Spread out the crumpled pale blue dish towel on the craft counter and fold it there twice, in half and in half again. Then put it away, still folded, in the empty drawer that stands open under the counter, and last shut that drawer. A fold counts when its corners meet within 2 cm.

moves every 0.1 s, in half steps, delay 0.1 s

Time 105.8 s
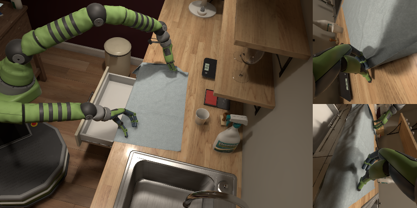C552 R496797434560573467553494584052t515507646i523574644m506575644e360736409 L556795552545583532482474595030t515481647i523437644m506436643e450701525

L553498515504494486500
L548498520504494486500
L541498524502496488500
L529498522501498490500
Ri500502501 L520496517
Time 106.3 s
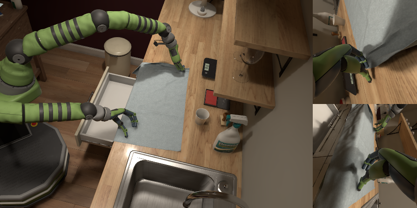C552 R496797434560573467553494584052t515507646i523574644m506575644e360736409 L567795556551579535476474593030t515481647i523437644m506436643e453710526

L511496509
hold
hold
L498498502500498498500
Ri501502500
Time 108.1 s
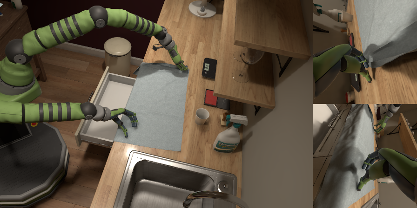C552 R496797434560573467553494584052t515507646i524575644m506575644e360736409 L570795554560574531466488593030t515481647i523437644m506436643e451707531

Ri501502501 Le505508495
R496502501 L501502494i500499500
R498502500500502500500i500502500 L505500493500500498500
R500504498498502500500 L514500488501500496500i501497500
R503502494498504498500 L523500481503500494500
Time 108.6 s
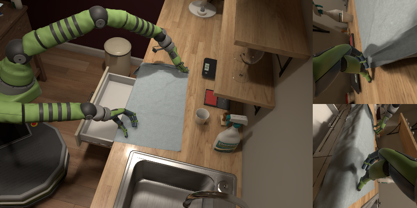C552 R496797434560573467554494584052t515507646i523575644m506575644e360736409 L570796552560573531465489593029t515481647i523439643m506436643e451707531

R503502492496504498500 L529500476503502492500i501497501
R503502490496504498500i501501501 L534500472503502492500i500497501
R506502489496504498500 L534500470503502492500
R506502489496506498500i500500501 L536500470503500492500i500496501
R506502489496506498500i500499500 L534500472503500492500
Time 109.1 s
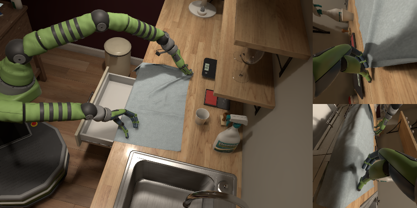C552 R498797432561571465555494583053t515507646i523576644m506575644e361736410 L577796547564570532466489593030t515481647i523437643m506436643e453711529

R503502490496506498500 L532500474503500492500i501497501
R503502492496504498500i500498500 L525500477503500492500
R501502494 L518500482
L511500489i501497502
Ri501499500
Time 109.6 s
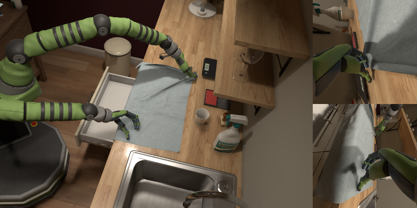C552 R499797431561570462558494582052t515507646i523575644m506575644e361736412 L583796543567567533465490593030t515481647i523437643m506436643e455715526

hold
hold
hold
hold
Ri500499500
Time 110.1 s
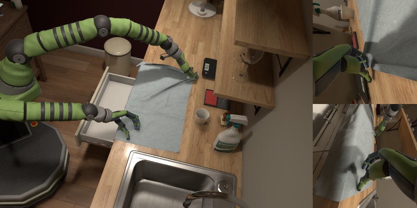C552 R499797430561570462558494582052t515507646i523575644m506575644e361736412 L583796542567566533465490593030t515481647i523437644m506436643e455716526

hold
Li501496500
hold
hold
hold
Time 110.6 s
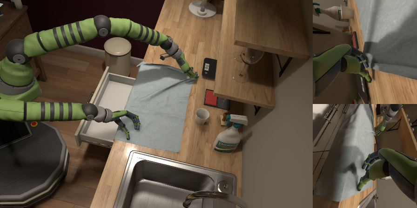C552 R499797431561570462558494582052t515507646i523574644m506575644e361736412 L584796542567566533465490593030t515481647i523436643m506436643e455716526

Ri500499500 Li501497501
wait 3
L492496503500502502500i500498501
L485492506499502504500
L468490514499504508500
Ri501499500 L451488522499504510500
L434488530498506514500
L425490533496508516500i500501500
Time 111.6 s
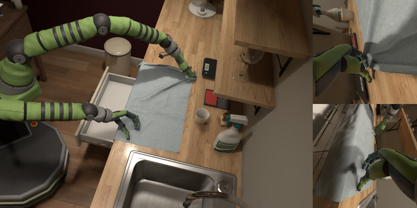C552 R499797431561570462558494582052t515507646i523574644m506575644e361736412 L580796544566569532467489594031t515481647i523434644m506436643e454713527

L419494534496508518500i500502499
R494502499 L417496536498508516500
L415496535498508516500
Ri500499500 L415494535498508514500e478460513
L415496535498508514500
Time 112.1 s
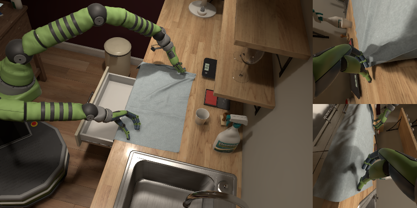C552 R499797431561570462558494581052t515507646i523574644m506575644e361736412 L565795550560575527473487595030t515481647i523436643m506436643e449703531

L415496533498508514500
L415496533498508514500
L415496533498508514500
L415496533498508514500
L415496531498508512500
